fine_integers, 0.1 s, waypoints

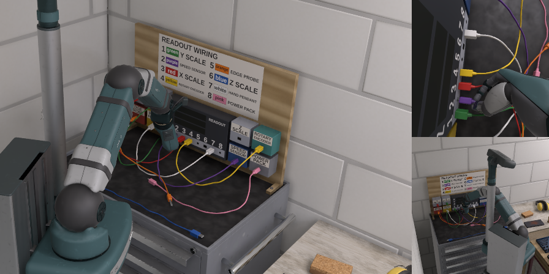R 136 697 65, -23 80 -55, 38 -45 -81, 0, tips 14 34 125, 20 46 118, 5 40 64. Base. Camera 471 -1155 1118, -10 87 -48, 99 15 6
13633,69722,6450,-20805,-5578,212,0,1392,3415,12457,2033,4567,11796,506,3994,6379,0,0,0

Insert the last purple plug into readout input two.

13950,70289,6538,-20821,-5663,255,0,1819,5196,11811,1954,3384,11090,503,3953,6436,2,1,-3
